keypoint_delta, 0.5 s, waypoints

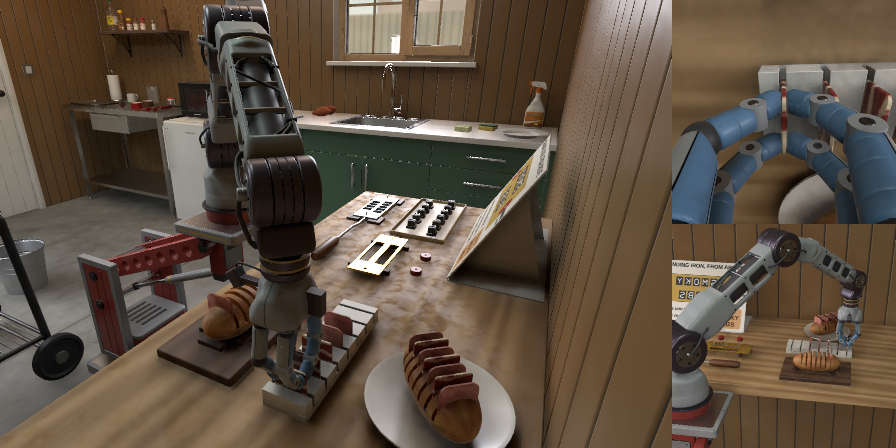R -60 388 439, 0 100 0, 45 0 89, 0, tips 18 -7 146, 18 7 146, -18 7 146, -18 -8 146. Camera 446, 0 37 93, 100 -1 0

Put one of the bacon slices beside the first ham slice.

R502494500t500506498i500491496m500491496r500508497
